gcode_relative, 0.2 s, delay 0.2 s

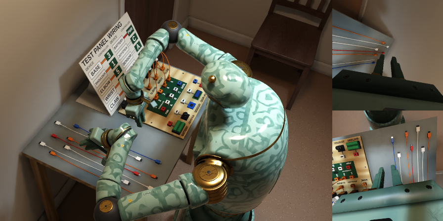R 414 -72 180, -22 2 -97, 9 100 0, 20. L 572 112 188, 75 -4 -66, 66 14 74, 20. Base. Camera 148 898 1433, 11 -64 -76, -96 -27 9

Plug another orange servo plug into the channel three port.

T1 G91 G1 X-24.4 Y34.5 Z-17.7 A0.9 B8.2 C-1.2 S19.9
T2 G91 G1 X22.4 Y11.0 Z-17.1 A15.0 B-0.7 C-13.6 S19.9
